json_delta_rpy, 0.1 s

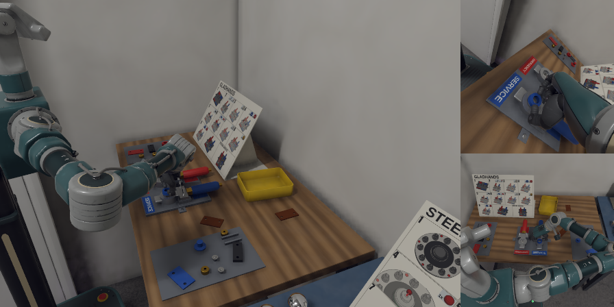R 378 -221 923, 0 0 -100, 7 100 0, 15, tips 18 25 107, 18 66 108, 6 45 63, -10 43 56, -22 42 51. Base. Camera 51 -1087 1530, 49 74 -46, 83 -56 -1

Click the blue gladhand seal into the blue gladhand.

{"arm": {"position": {"x": 1.4, "y": -0.6, "z": -2.7}, "rotation": {"roll": 0.6, "pitch": -0.8, "yaw": 0.0}, "grip": 0.00}}
